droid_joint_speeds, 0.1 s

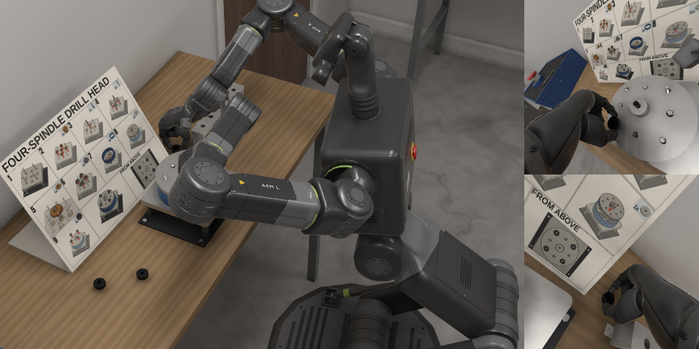R joints 115 32 -114 110 -121 71 -84, 544 -114 20, 0 1 -100, 99 -17 0, 11, tips 15 28 124, 15 65 125, 6 45 63, -10 42 56, -22 41 51. L joints 129 32 -100 130 83 -100 124, 407 118 132, 0 0 -100, -86 -50 0, 9, tips 7 -30 125, 22 -63 125, 7 -44 70, -10 -42 61, -22 -41 56. Torso joints 185. Camera -45 1357 1391, 17 -71 -68, -97 -23 0

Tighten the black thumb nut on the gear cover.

[0.00, 0.00, 0.00, 0.00, 0.00, 0.00, 0.00, 1.00, 0.000, 0.000, 0.000, 0.000, 0.000, 0.000, 0.000, 0.000, 0.000, 0.000, 0.000, 0.000, 0.000, 0.000, 0.000, 0.00, 0.00, 0.00, 0.00, 0.00, 0.00, 0.00, 1.00, -0.007, -0.010, 0.001, 0.004, 0.009, 0.000, 0.000, 0.000, 0.000, 0.000, 0.000, 0.000, 0.000, 0.000, 0.000, 0.000]
